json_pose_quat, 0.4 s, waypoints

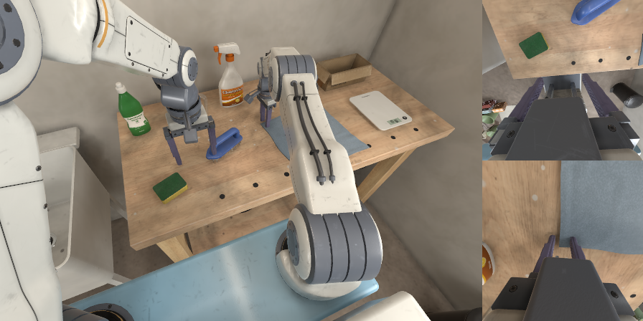R 841 -375 896, 0 -4 -100, -100 -9 1, 30. L 607 -53 1097, 0 0 -100, 0 -100 0, 80. Camera 229 -27 1555, 56 -22 -80, -37 -93 0
{"right": {"position": [0.841, -0.375, 0.896], "rotation": [0.015, 0.738, -0.674, 0.011], "gripper": 0.030}, "left": {"position": [0.607, -0.053, 1.097], "rotation": [0.000, -1.000, 0.000, 0.000], "gripper": 0.080}}

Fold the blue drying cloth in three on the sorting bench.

{"right": {"position": [0.836, -0.375, 0.892], "rotation": [0.014, 0.738, -0.674, 0.012], "gripper": 0.023}}
